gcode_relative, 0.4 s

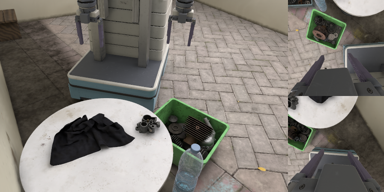R 512 2 544, 0 0 -100, 0 -100 0, 80. L 406 367 551, 0 0 -100, 2 -100 0, 80. Camera 1322 392 960, -77 -14 -62, -21 98 4

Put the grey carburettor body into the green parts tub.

T1 G91 G1 X0.0 Y0.3 Z0.0
T2 G91 G1 X74.1 Y-15.6 Z3.4 A0.0 B0.1 C20.7 S80.0
